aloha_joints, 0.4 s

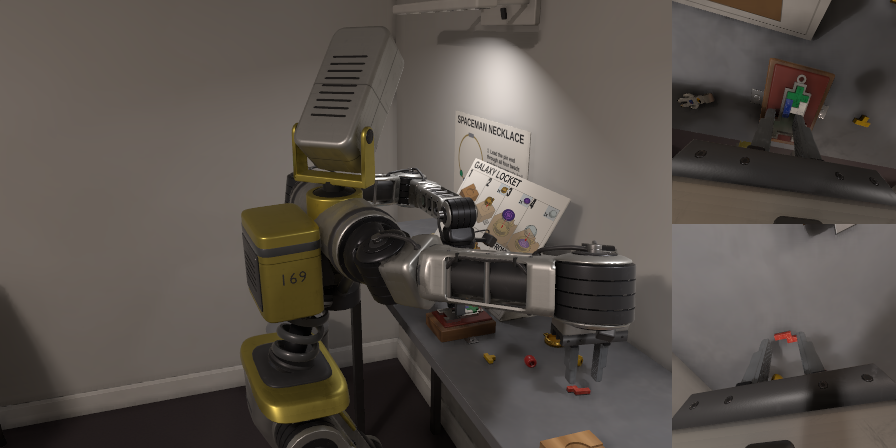R joints 114 64 -125 117 -87 74 154, 383 -285 43, 0 0 -100, -97 26 0, 36. L joints 80 18 -86 118 -97 96 95, 306 9 53, 0 0 -100, -9 -100 0, 26. Torso joints 379. Base. Camera -283 -956 636, 30 89 -33, 94 -33 -4
[1.405, 0.312, -1.498, 2.066, -1.700, 1.668, 1.657, 0.23, 1.987, 1.116, -2.181, 2.041, -1.513, 1.283, 2.695, 0.32, 0.379, 0.000, 0.000, 0.000]

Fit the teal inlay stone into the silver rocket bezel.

[1.436, 0.374, -1.456, 2.114, -1.646, 1.693, 1.601, 0.24, 1.988, 1.115, -2.181, 2.042, -1.512, 1.284, 2.696, 0.32, 0.379, 0.000, 0.000, 0.000]
